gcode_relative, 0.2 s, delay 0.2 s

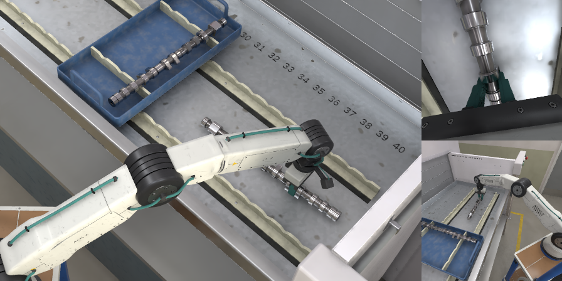R 975 267 15, -1 -1 -100, -66 -75 1, 24. Camera 563 -724 1632, 9 57 -81, 100 -4 9

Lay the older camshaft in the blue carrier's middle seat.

G91 G1 X-0.2 Y1.3 Z36.4 A0.2 B-0.5 C-0.2 S0.0
